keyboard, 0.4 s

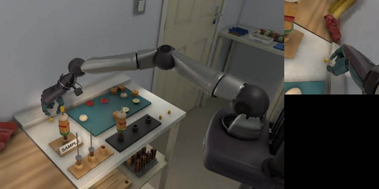R -322 666 820, -7 99 13, -88 0 -47, 11, tips 15 28 124, 15 65 125, 6 44 74, -10 40 66, -22 39 60. Camera 710, 5 55 83, 100 -9 0

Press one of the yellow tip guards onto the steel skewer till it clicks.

> a5 f3 w1 q1
